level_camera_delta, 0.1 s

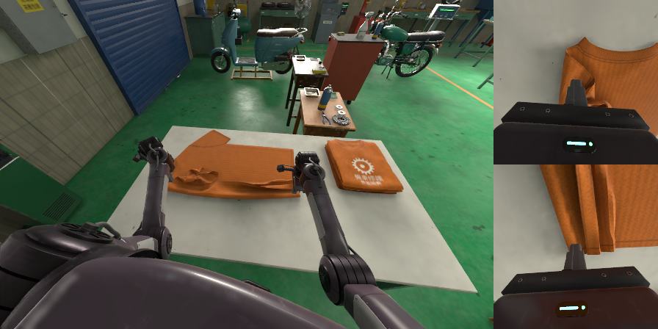R 222 658 409, 0 100 0, 11 0 99, 0. L -361 635 458, 0 100 0, 12 0 99, 0. Base. Head 20 49. Camera 696, 0 75 66, 100 0 0

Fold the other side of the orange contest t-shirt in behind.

R500511500500500500500 L493516487500500500501
